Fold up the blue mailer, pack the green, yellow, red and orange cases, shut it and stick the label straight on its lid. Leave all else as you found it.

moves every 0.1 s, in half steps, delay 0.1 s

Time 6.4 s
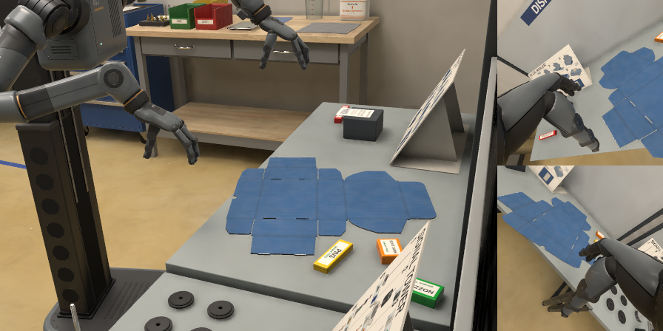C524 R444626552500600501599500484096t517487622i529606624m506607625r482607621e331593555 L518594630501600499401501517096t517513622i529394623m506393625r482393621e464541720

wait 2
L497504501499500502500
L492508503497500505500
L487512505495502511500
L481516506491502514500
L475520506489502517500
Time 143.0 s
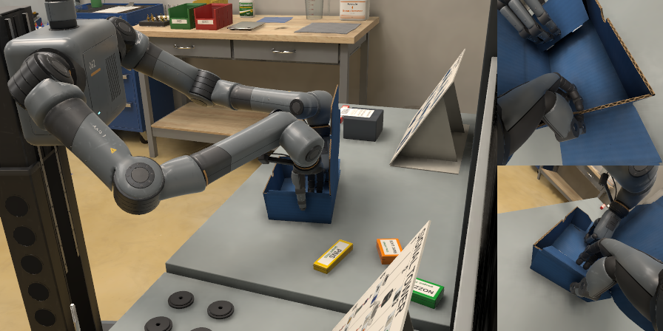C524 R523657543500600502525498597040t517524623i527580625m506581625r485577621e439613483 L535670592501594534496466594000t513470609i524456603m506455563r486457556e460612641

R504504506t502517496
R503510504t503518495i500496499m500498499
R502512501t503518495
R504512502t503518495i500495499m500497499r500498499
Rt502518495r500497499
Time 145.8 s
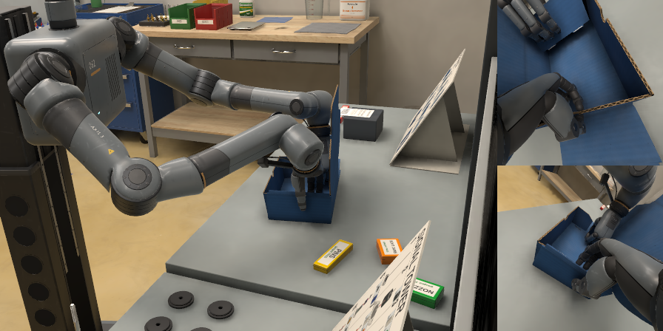C524 R522658542501600503524497597030t517532622i526578624m506580624r485577621e438613482 L535670592501594534496466594000t513470609i524456603m506455563r486457556e460612641

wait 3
R502518501
R502520501
R502522501
R502524501
hold
Rt504531485i498480496m500489497r500495499
hold
hold
R502526501
hold
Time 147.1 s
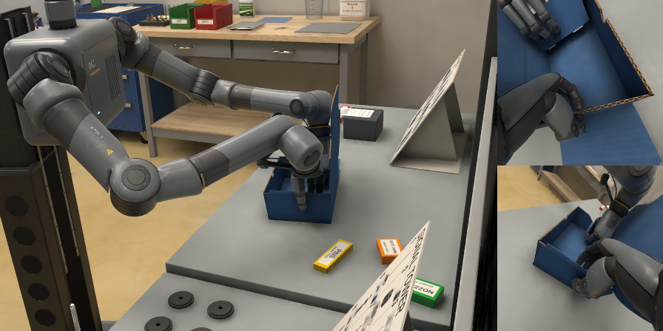C524 R522658541501600504524496597030t517533621i526578624m506580624r485577621e438614482 L535670592501594534496466594000t513470609i524456603m506455563r486457556e460612641

R502528501
R502530501
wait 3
R503514504496502503500t502516494i499490499m500494499r500497500 L496528503
R502500505496504503500t500501500i500499500m500499500r500500501 L496530503
R502498505t500499500i500501500m500501500r500501500 L496530503
R502500505500500500500t501500500i500502500m500502500r500502500
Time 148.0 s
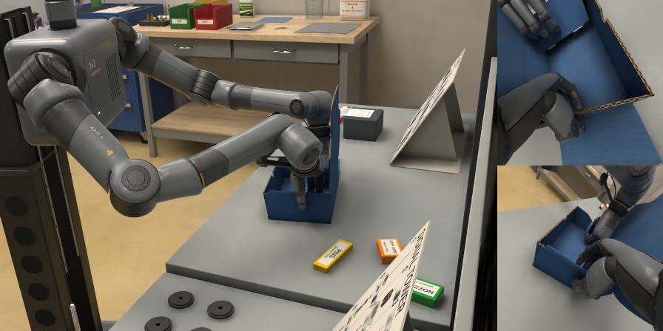C524 R522658542501600503526497597033t516530622i526579625m506580624r485577621e437614481 L535670592501594534496466594000t513470609i524456603m506455563r486457556e460612641

R503504504501500485500t501500499i500502500m500503500r500503499
R504506502504500469500
R504508500506498461500i500501500m500501500r500500499
R507512499508498457500t500503499m500499500r500498500
R509512500508496455500m500497500r500496500
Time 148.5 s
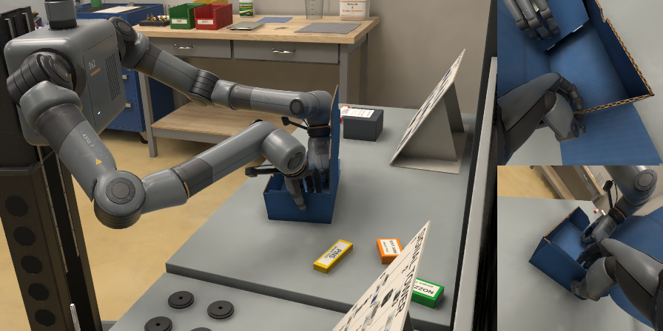C524 R523658542524597506524488596038t517527622i527582625m506583624r484580620e430618478 L535670592501594534496466594000t513470609i524456603m506455563r486457556e460612641

R511512501507494454500t500494502m500496500r500498501
R512512503506494456500t500494502m500495500
R510512503504494460500t500499501i500498500m500501500r500499501
R509512500501496465500t501507499i500497500m500501500r500499500
R507510499501496470500t501510498m500501500
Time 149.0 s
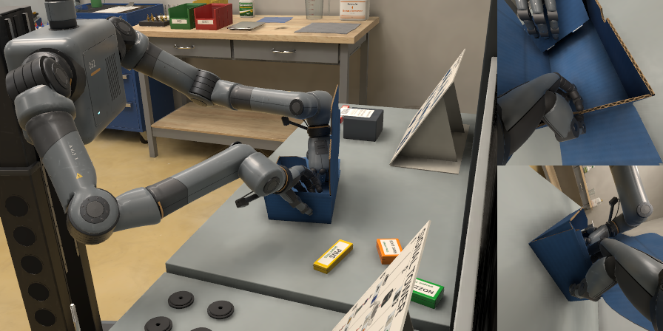C524 R525659543560579513511476596042t517522623i527582625m506579624r485577621e417625475 L535670592501594534496466594000t513470609i524456603m506455563r486457556e460612641

R504508500501496476500t500508499
R505508503498496481500t500505499
R507506503499498488500
Rt499503500
Ri500498500
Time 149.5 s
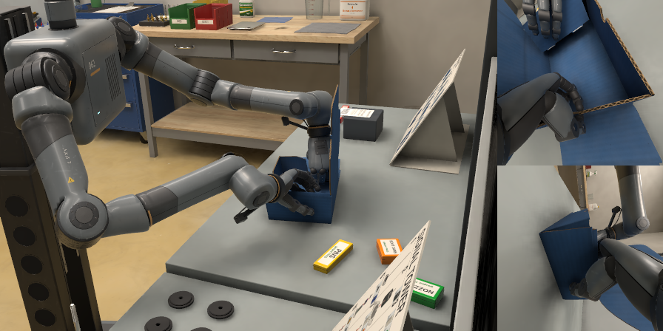C524 R525659542573567514505475597041t517523623i527582625m506579624r485576621e412626474 L535670592501594534496466594000t513470609i524456603m506455563r486457556e460612641

Rt499503500m500501500
hold
Rt500502499i500499500
R506506501t500504499 Lt508472483i499512492
R506512501t500509498i500497500m500499500 L499534506t507476487i499509495
R506516501t500510498i500496500m500498500 L503536508t506480490i500505498
R505520503 L506536510t506483492i500503500
R507524503t502508499r500499500 L508538511t505484493i500502501
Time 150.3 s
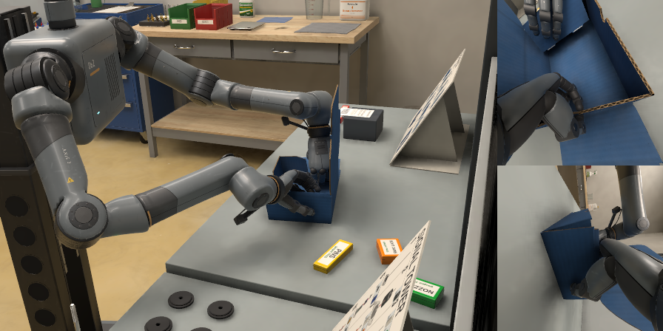C524 R525660542573567514504474597040t516524623i527581625m506579624r485576621e411626474 L535670592501594534496466594000t514470609i524456603m506455563r486457556e460612640

R507528503i500495500 L508538511t505486494i500501502
R508530506 L509538513t505486495i500500503
R507534503 L509540513t504487495i500499503
R508536506 L511540514
R508538506 Lt504488495
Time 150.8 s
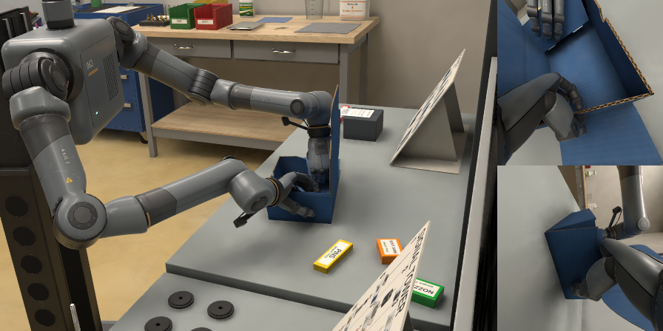C524 R525661542573566515505474596038t515525623i527581625m506578624r485575621e412627475 L535670592502594533496467594000t514471609i524457602m506455563r486457556e460611640

R509540504 L513540515
R509540504 L513542515i500498504
L514542518t504488496
R509542504
hold
Lt504489496
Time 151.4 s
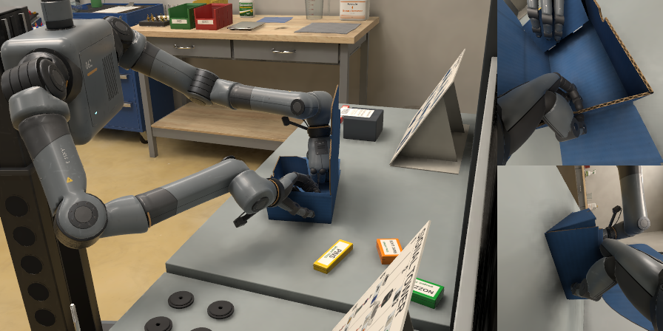C524 R525662542572567515505473596039t515525623i527581625m506578624r485575621e412627475 L536670592502594533497467594000t514471609i524456602m506455563r486457556e461611640

hold
R509542504 L514542518
hold
L515544519
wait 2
R507542503 L515542516
hold
R509542504
R514510503499500502500
hold
Rt502507499i499493499m500499500
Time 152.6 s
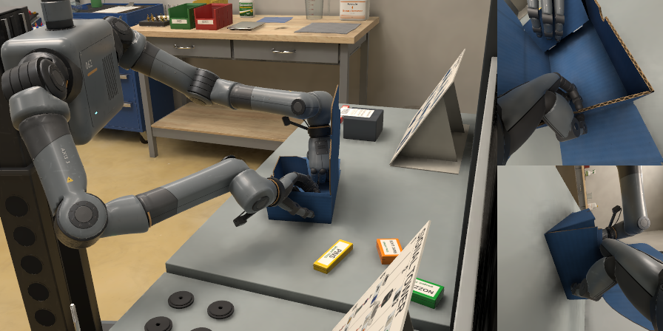C524 R525661542571569515506473596039t515525623i527582625m506578624r485575621e413626475 L536670593502594533497467594000t515471609i524457602m506455563r486457556e461611639

hold
R508514502 L506542516
R508506502499500502500
hold
R510508503
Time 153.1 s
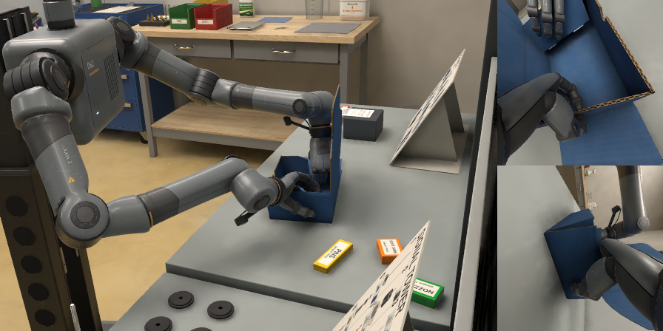C524 R526661542571568514506473596038t516525623i527582625m506577624r485575621e412626475 L537670593502594533497467594000t515471609i524457602m506455563r486457556e461611639

hold
Rt500506499i500495500r500499500 Lt503486494i500499503m500500501r500501501
Rt500502500i500498500 L502536514t505478490i500505500m500500502r500501502
R508512502t500499500i500501500m500501500r500501500 L498530513t506471483i499511494
R505526503498498499500t500499500i500501500m500502500r500502500 Lt507470482i499512492m500501500r500500501
R502540505497498496500t500498500i500501500r500503500 L498530513m500500499r500500499
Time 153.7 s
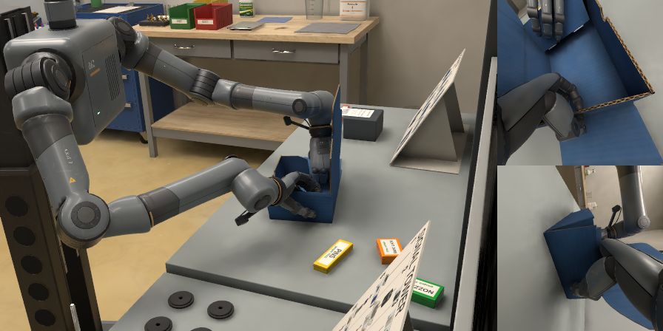C524 R526662542572568515506473596040t516524623i527583625m506578624r485575621e412627475 L537670593501594533497467594000t514471609i524457602m506455565r487458558e461611640

R500544504496498498500i500501500m500501500 Lt507470482
R502546505m500499500
R503546508r500501500
R503544508
R503544508t501503500i500499500
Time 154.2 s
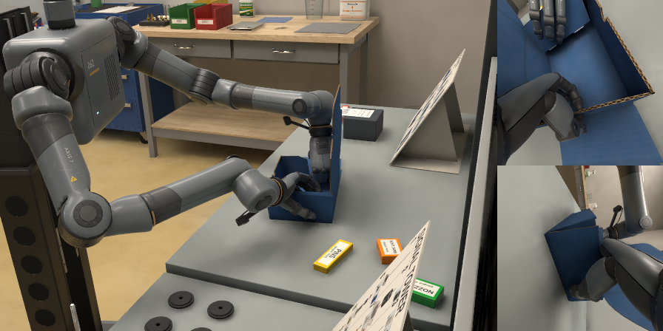C524 R526662543570569515505473596045t515520623i527584625m506578624r485578621e413626475 L537670593501594533496467594000t514470610i524457602m506455564r486458557e461611640

R504542506t502504499i500498500
Rt502505499i500497500
Rt503506499
Rt503507499i500498500
Rt503508500i500498500
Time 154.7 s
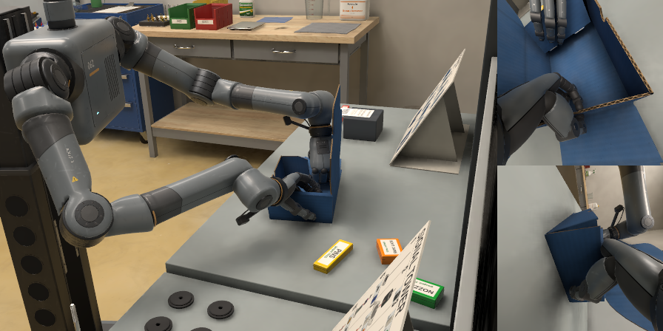C524 R526663544570570515506474596046t515518623i527582625m506578624r485578621e414627476 L537670593501594533496467594000t514470610i524457602m506455564r486458557e461611640

Rt503509499i500498500
Rt503510499i500498500
Rt504510499i500498500
Rt504511499i500497500
Rt503503500i500499500m500498500r500497500 Lt507472483i499511493m500500499r500499499
R502540505492498494500t502500500m500496500r500495500 Lt506475486i499508496
R503540504487500494500t502499500i500501500m500496500 Lt505478489i499506498
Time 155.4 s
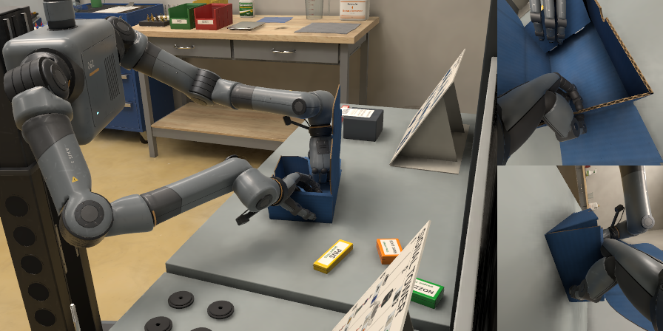C524 R526663544570570514506475597044t516518623i527581625m506577624r485577621e414627476 L536670593501594533496467594000t514470610i524457603m506455564r486457557e461611640

R502538501487502494500t501500500m500496500r500495500 Lt505480490i500505499
R502538496489504495500t501500500m500496500r500495500 Lt505481491i500504500
R501538494489508495500m500496500r500495500 Lt505482491i500503500
R500538491487510494500t500504500i500498500m500499500r500502500 L499532511t505483492
R502536492487510494500t500510499i500494500m500498499r500503500 Lt504483492i500502501
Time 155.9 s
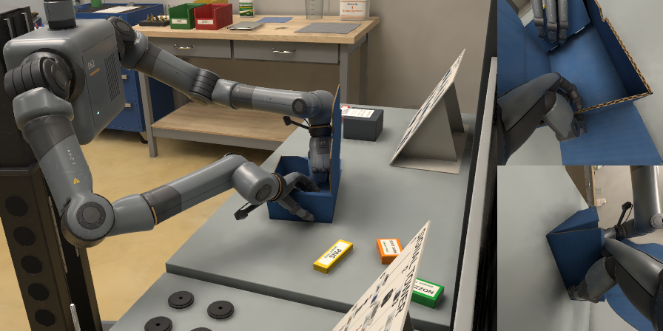C524 R526664543569573506510483598044t517517623i527582625m506573625r485569621e413628478 L536670593501594533496467594000t515471610i524457603m506455563r486457556e461611640

R502536492487510496500t501515498i499491500m500497499 Lt504484492
R501534489487510494500t501513497i499492499m500496499 Lt504484493
R503532490490508493500t501512497i499491499m500494499r500498500
R504532491492506494500t501511498i499491499m500493499r500496500
Rt501510498i499491499 Li500501502
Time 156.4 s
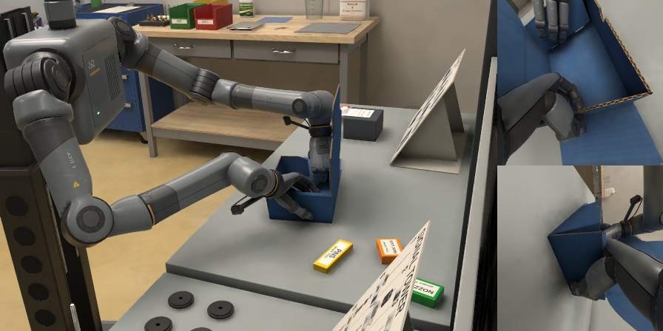C524 R525664542567574495517491598030t517528622i526577625m506571624r485570621e411632483 L536670593501594533496467594000t515471610i524457602m506455563r486457556e461611640

Rt501510498i499491499
hold
hold
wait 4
R507506499500500500500
hold
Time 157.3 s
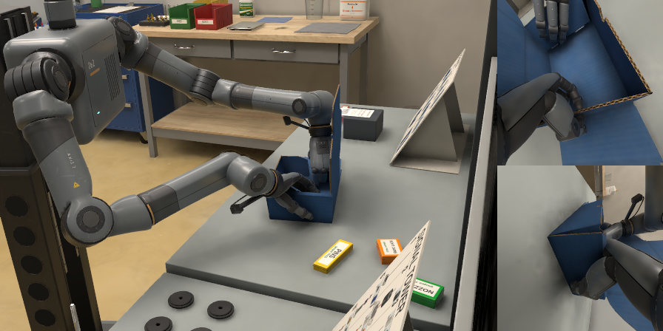C524 R525664542567574494518491598029t516528623i526577625m506571624r486568621e411632483 L536670593501594533496467594000t515471610i524457602m506455563r486457556e461611640

R507506499500500496500
Rt501512497i499491499m500493499r500498500 L499530511
hold
hold
R506504501499500502500
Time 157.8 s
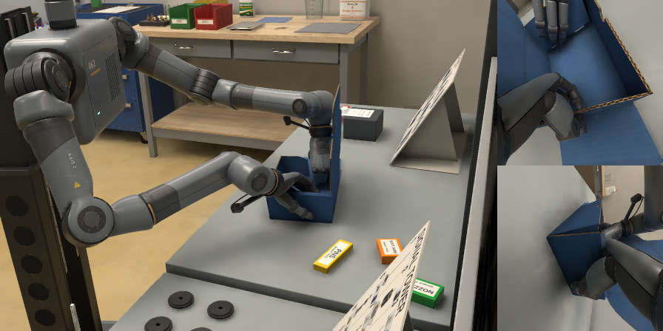C524 R525664542567574495518491598028t517528623i526575625m506570625r486567621e411632483 L537670593501594533496467594000t515471610i524457602m506455563r486457556e461611640

hold
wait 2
Rt501508498i500495499m500496499 Lt505480490i500504499m500500501r500501501
Rt500501500i500499500m500499500 Lt506472484i499510494
Rt500499500i500501500m500501500r500501500 Lt507470482i499512492
Rt500499500i500501500m500502500r500502500
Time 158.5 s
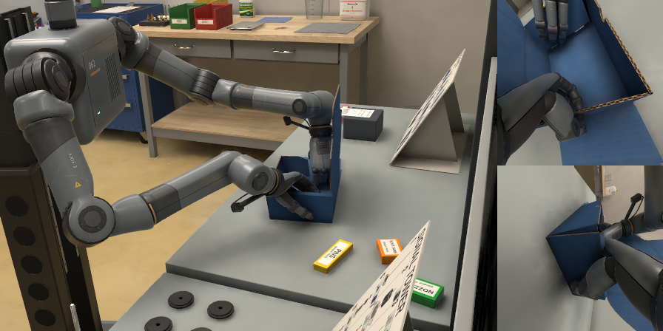C524 R525664542566575495518491598029t517527623i526575625m506570625r486566621e412632483 L537670593501594533496467594000t515471610i524457602m506455564r486457557e461611640

Rt500498500i500502500m500502500r500503500
R504506500500500500500t500498500i500502500m500502500r500503500 Lm500500499r500500499
Rt500493500i500504500m500506500r499508500
Rt500493500m500506499
Ri500503499m500504499
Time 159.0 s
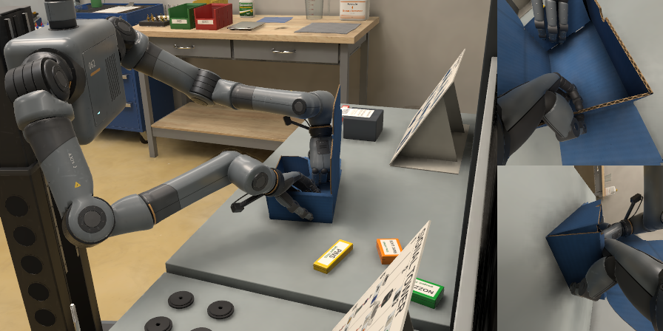C524 R525664542567574495518491598037t517523623i527580625m506574625r485571621e412632483 L537670593501594533496467594000t514470610i524457602m506455563r486457557e461611640

Ri500501500m500500499r500502500
R504512500499500497500m500499500
R505526498496500494500t500499500i500499500
R504536497496500494500i500498500
R503540499497500496500i500498500
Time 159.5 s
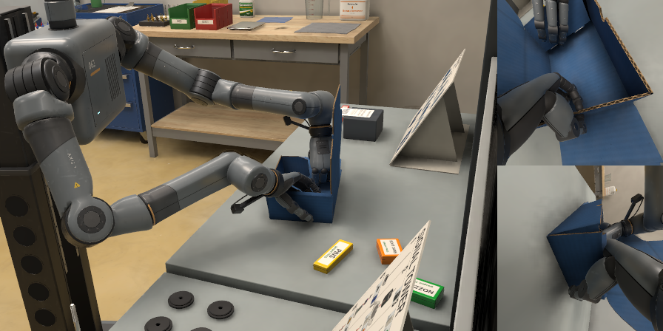C524 R526664542568573494518491598046t517518623i527583625m506577624r485576621e411632484 L537670593501594533496467594000t514470610i524457602m506455563r486457556e461611640

R503540499i500498500
R503540499
R504538500
hold
R504536495
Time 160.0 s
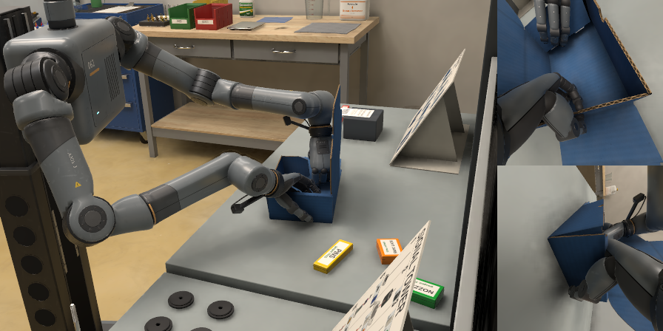C524 R525665543567574494518491598045t517517623i527581625m506577624r485576621e412632484 L536670593501594533496467594000t514470610i524457602m506455563r486457556e461611640

hold
hold
hold
R504538495t500504500i500495500m500496500r500496500 Lt507472483i499511493
R505540494r500495500 Lt506475486i499508496
Ri500495500m500495500r500495500 Lt505478488i499506498
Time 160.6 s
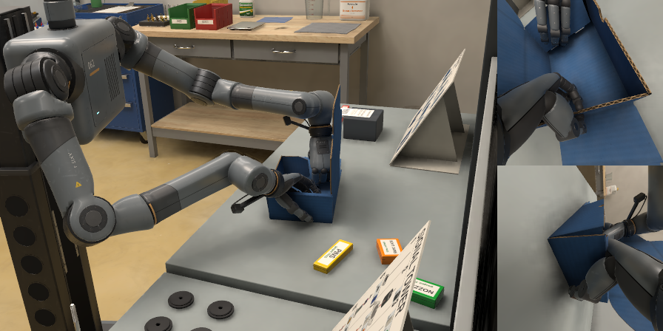C524 R525665543567574494518492598042t517519623i526579625m506575624r485574621e412632484 L536670593501594533496467594000t514470610i524457602m506455563r486457556e461611640

Rt500503500i500501500m500495500r500495500 Lt505480490i500505499
Rm500495500r500495500 Lt505481491i500504500
Rt500503500m500501500r500495500 Lt505482491i500503500
Rt500502500i500497500m500499500r500501500 Lt505483492i500502501
Rt501508499i499493499m500498499r500502500 Lt504483492
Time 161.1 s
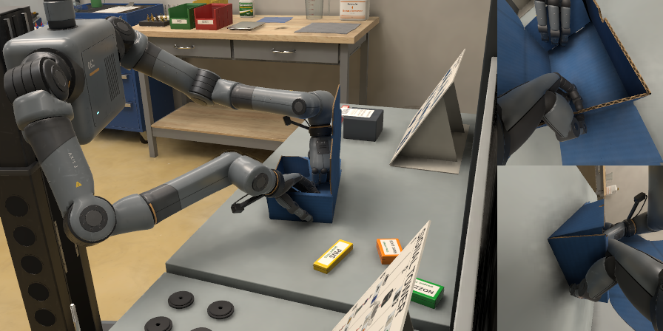C524 R525665543566575494518492598037t517522623i526579625m506572625r486567621e412632485 L536670593501594533496467594000t515471610i524457602m506455563r486457556e461611640

Rt501513498i499490499m500495499
Rt501513497 Lt504484492
Rt501515497i499492499m500495499r500498500 Li500501502
Rt501515497i499493499m500496499r500497500
R504538495499496488500r500496500 Lt504484493
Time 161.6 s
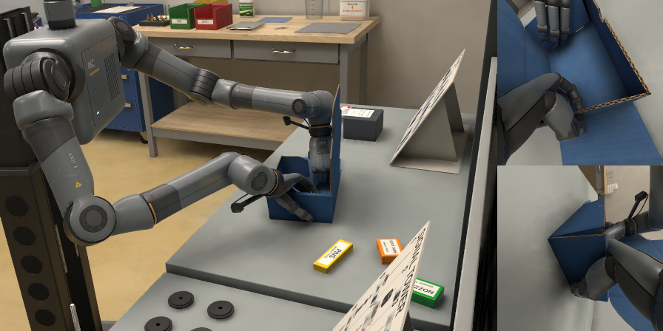C524 R525665543566575492520493598027t517525623i526570624m506567624r486568621e412633485 L536670593501594533496467594000t515471610i524457602m506455563r486457556e461611640

Rt501515496i500495499m500497499
Rm500498500
hold
hold
R504540495t502522493i499492498m500496499 Lt505480490i500505499m500500501r500500501
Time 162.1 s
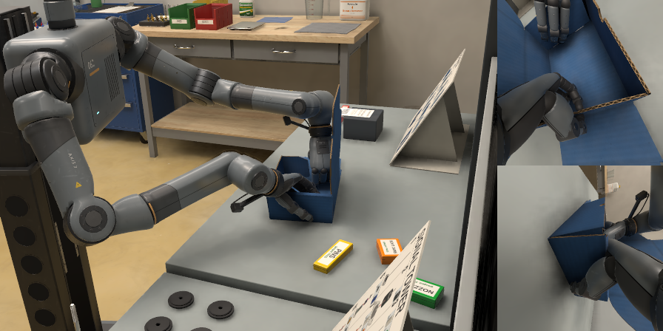C524 R525665543566574492520493598024t517525623i525568624m506564623r486565621e412633485 L536670593501594533496467594000t515471610i524457602m506455563r486457556e461611640

R503540493t503529490i499489497m500495498 Lt506476487i500507497
Ri499489497m500495498
R503540493t503531489i499489497m500494498r500497500
R503540493i499490497m500494499 Lm500500499r500500499
hold
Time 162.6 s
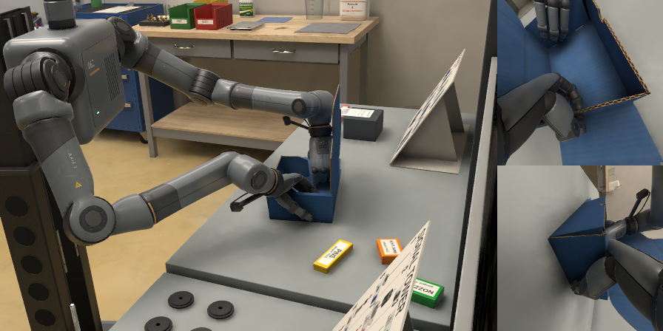C524 R525665542566575490521494598016t517528623i525562623m506560622r486564621e411633486 L536670593501594533496467594000t515470610i524457602m506455564r486457557e461611640

hold
hold
hold
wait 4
R502542492496490489500
R503542490491490491500
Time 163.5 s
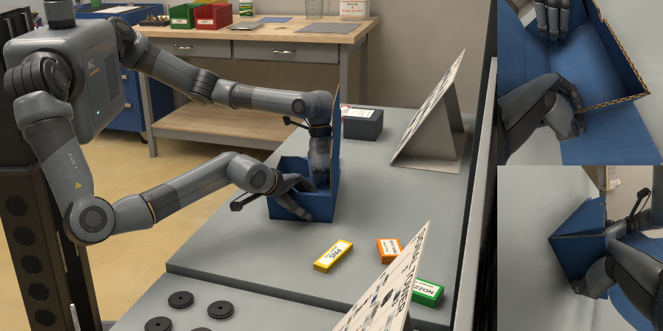C524 R525665542565575489522495597014t516529623i525560622m506559623r486562621e411633486 L536670593501594533496467594000t515470610i524457602m506455563r486457556e461611640

R502540487488488492500
R503540486488490492500
R501538485486490491500t504529488i499489497m500493498r500496500
R502538483486492493500
R502538483488492492500t503528489
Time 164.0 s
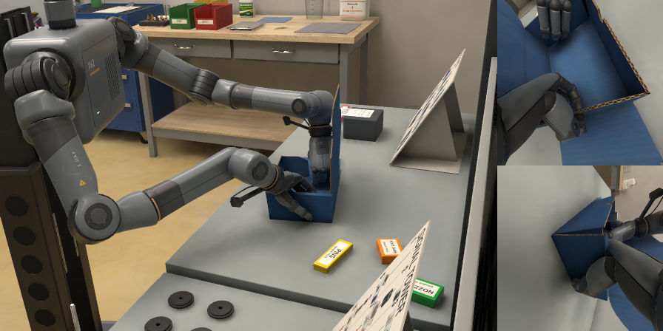C524 R525665541564575481520507598010t517534622i525561623m506559623r486560621e414632486 L536670593501594533496467594000t515470610i524457602m506455563r486457556e461611640

R502538483492494494500
Rr500499500
R502540483 L500530509
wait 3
R503538484495496491500
R505536485495496487500
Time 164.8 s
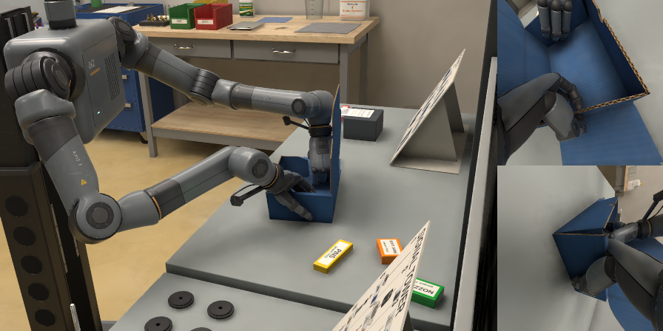C524 R525665541565574480519510598010t518534623i525562623m506559624r486558621e414632486 L536670593501594533496467594000t515470610i524457602m506455563r486457556e461611640

R507534486494496484500 L502530510
R509532486494494481500
R510532485494494479500
R510532485495494478500
hold
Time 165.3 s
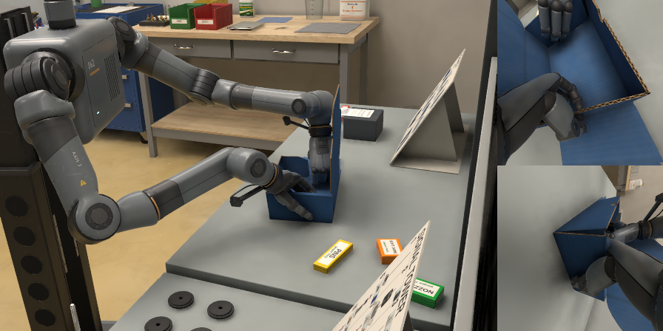C524 R525665541567571478520512597009t520535623i525562624m506559624r486558621e414633486 L536670593501594533496467594000t515470610i524457602m506455563r486457556e461611640

hold
hold
hold
hold
hold
hold
R509532486t502534482i499482493m500490496 Lt507471483i499511493
Rt502535481i498481492m500489495 Lt507470482i499512493
R509530486t503537480i498479492m500487495r500498500 Li499512492
R509528486
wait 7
R509530486
R510532485
R510536485
R510538485
R508540484
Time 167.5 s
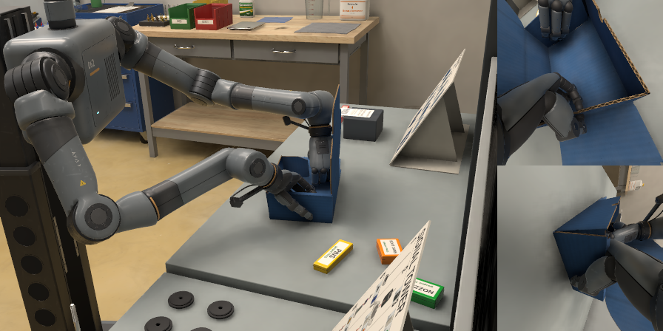C524 R525665541568570478519512597008t520535623i525561624m506558624r487556621e413633486 L536670593501594533496467594000t514470610i524457602m506455563r486457556e461611640

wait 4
R510538485498496486500
R511534487498496490500
R511530487500496491500
R512526488501496494500
R512524490499496497500
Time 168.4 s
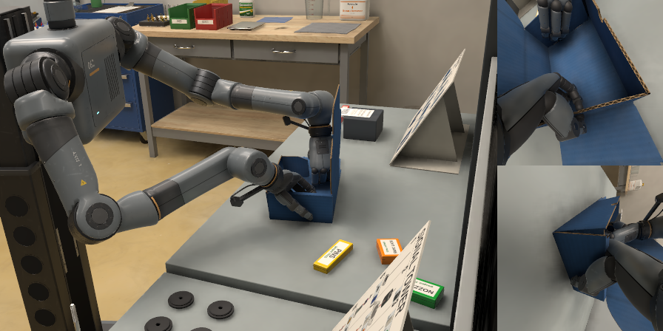C524 R525665541567572479519511598008t520535623i525561624m506558624r487556621e414632486 L536670593501594533496467594000t514470610i524457602m506455563r486457556e461611640

R512524490500496500500
hold
R512522490
hold
hold
hold
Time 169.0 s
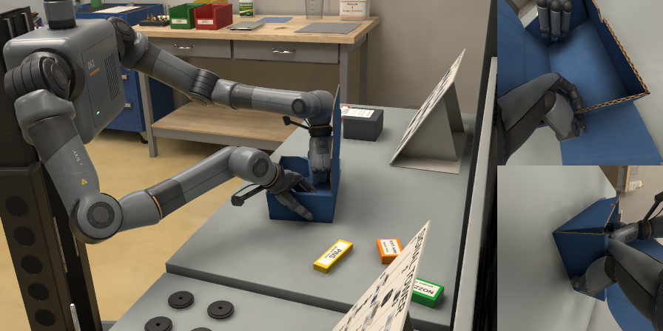C524 R526665541566572479518511598008t520535623i525561624m506558624r487556621e415632485 L536670593501594533496467594000t514470610i524457602m506455563r486457556e461611640

R511522492 L501526507
R508522493 L501524507
L501520507
L501516507
hold
L502514505
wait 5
R507522495t501521492i499490496m500494497
R504522495t501500500i500499500m500499500
Rt500499500i500501500m500501500r500501500 L502512505
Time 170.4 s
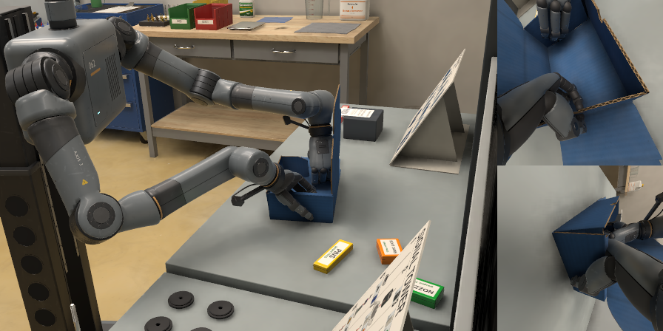C524 R526665541566572479518511598009t520534623i525561624m506558624r487556621e415632485 L536670593501594534496466594000t514470610i524456603m506455563r486457556e461611640

Rt500499500i500502500m500502500r500502500 L502510505
R505522494t500500499i500502500m500502500r500503500 L502508505
Rt500499499i500503500m500503500r500504500 L503506504
Rt499495500i501508501m500507500r499510500
Rt498495500i501510501 L502504501
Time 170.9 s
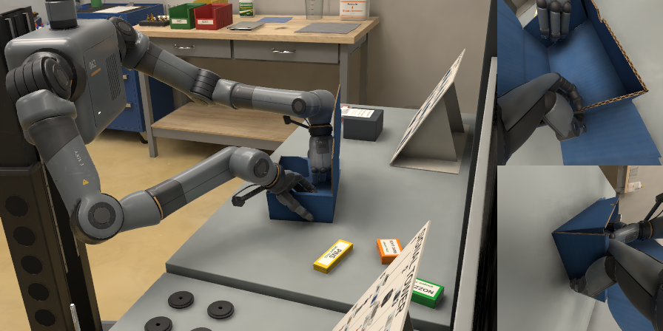C524 R526665541566573480518511598016t520530623i525563623m506562624r486560621e415632485 L536670594501594535497465594000t514470610i524456603m506455563r486457556e461611641

Rt497496501i501511502
Rt498499500i501511502
Ri501512502
Ri501512502
Ri501512502
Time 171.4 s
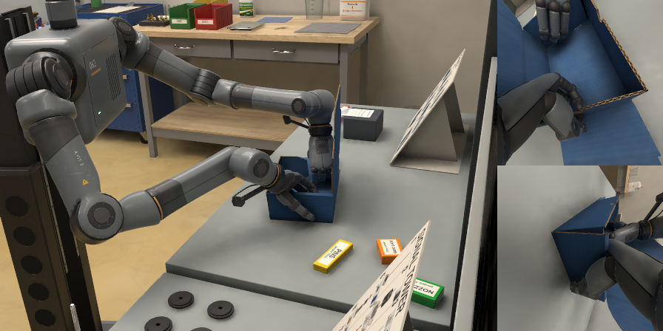C524 R526665541566572480518511598025t517526623i525567623m506567624r486568621e415632485 L536670594501594535497465594000t514470610i524456603m506455563r486457556e460611641

Ri501512502
Rt500502500i501509502m500498500r500497500 Li499514490
Rt500504500i500505501m500496500r500495500
Ri500504501
Rt500504500m500496500r500495500
Rt500503500m500496500r500495500
Rt500499500m500496500r500495500
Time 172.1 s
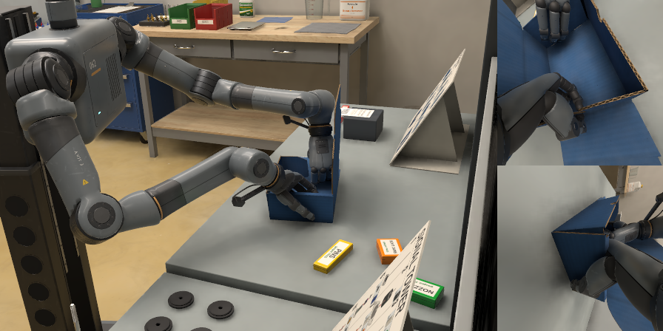C524 R526665541566572480518511598019t517530623i525567623m506563624r486562621e415632485 L536670594501594535497465594000t514470610i524456603m506455563r486457556e460611641

Rt500507498i500500501m500499499r500501500
Rt502522492i499491498m500495497
Rt504536484i499483495m500491496
Rt505538481i499481494m500490496
Rt506537481i499484494m500491496r500499500
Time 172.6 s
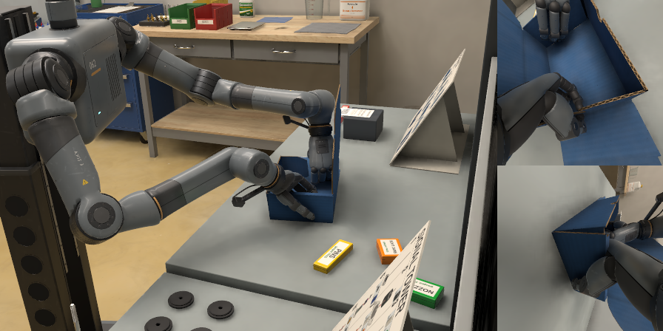C524 R526665541566573480518511598010t516534622i525562623m506559623r486561621e415632485 L536670594500594535497465594000t514470610i524456603m506455563r486457556e460611641

Rm500491496r500498500
Rt506536481
hold
hold
hold
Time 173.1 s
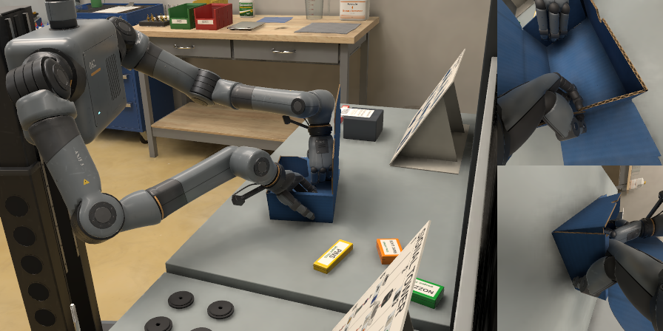C524 R526665541565573478519512597007t516536622i525560622m506558623r486560621e415632486 L536670594501594535496465594000t514470610i524456603m506455563r486457556e460611641

hold
hold
Rt507535481
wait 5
R501520498502494492500
R501520498501494489500
R499520497500494487500
R500522496501492485500
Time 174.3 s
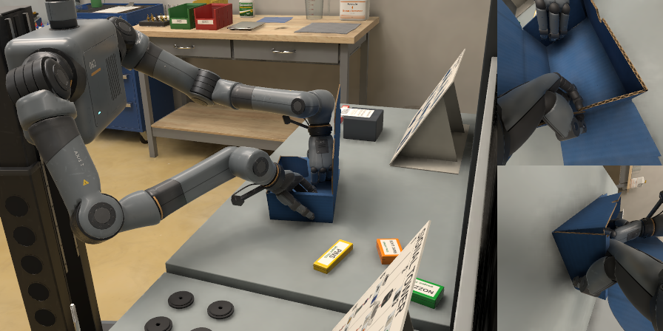C524 R526665541565572477520513597006t516536622i525559622m506557623r486560621e415632486 L536670594501594535496465594000t514470610i524456603m506455563r486457556e460611641

R498522495499492484500t506535481
R498524495500492482500
R498526495500492482500
R498528495500492482500
hold
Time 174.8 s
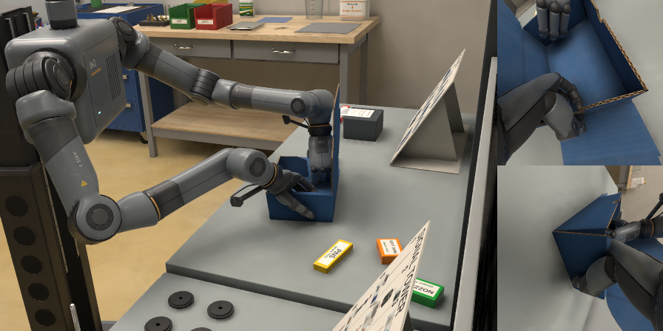C524 R526664541568569476521513597006t517536622i525559622m506557623r486560621e413633487 L536669594501594535496465594000t514470610i524456603m506455563r486457556e460611641

hold
hold
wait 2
R498526495501492489500 L504508500
R499524493503492495500e486502493 L504510500
R501520494501492498500 L504510500
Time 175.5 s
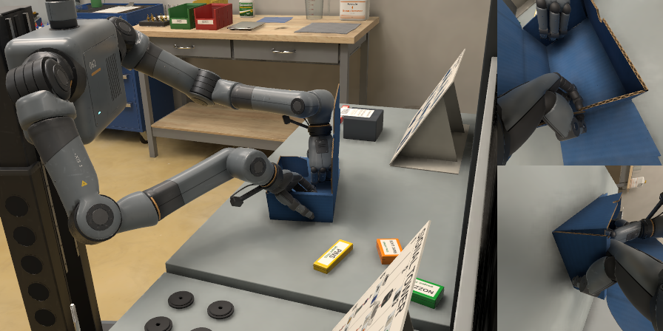C524 R526665540567571476521513597006t517536622i525559622m506557623r486560621e414633487 L536670594501594535496465594000t514470610i524456603m506455563r486457556e460611641

R503516495500492504500
R503514495501494507500m500492497
R504510497501494507500t506533482
R504510497502496505500
R503510499503496504500
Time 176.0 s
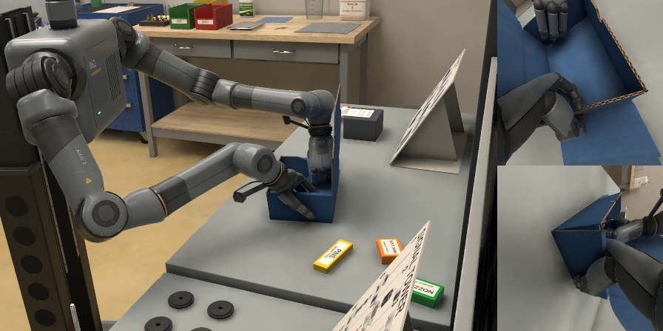C524 R526665540561576477518515597003t516538621i525559622m506557622r486560621e417631486 L536670594501594535496465594000t514470610i524456603m506455563r486457556e460611641

R503510499
R503510499499498502500
hold
hold
R503510499500498496500
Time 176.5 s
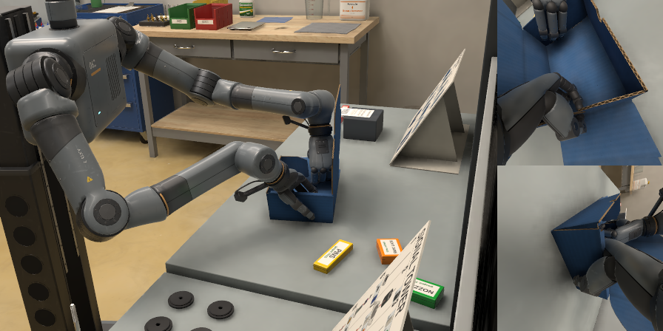C524 R526665540560577478517515597003t516538621i525559622m506557622r486560621e418630485 L536670594501594535496465594000t514470610i524456603m506455563r486457556e460611641

R500510500498498490500
R498512499497500488500
R498516499496498485500
R498518499497496483500
R496520498497496483500
